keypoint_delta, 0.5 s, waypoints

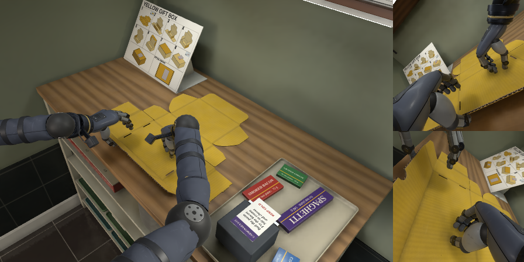R -71 752 754, -1 100 3, -41 -4 91, 15, tips 15 30 125, 21 61 125, 4 61 125, -12 61 122, -28 63 109. L -232 694 767, 26 92 29, -60 39 -69, 61, tips 16 -10 124, 21 -86 126, 4 -86 125, -12 -87 122, -28 -89 109. Base. Camera 1653, 2 66 75, 100 -3 0

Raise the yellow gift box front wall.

R500506500501501494497501502t505498500i500500500m500500500r500501500l500501500 L512501515497497498481517480t502495500i500500500m500500500r500500500 B500500500
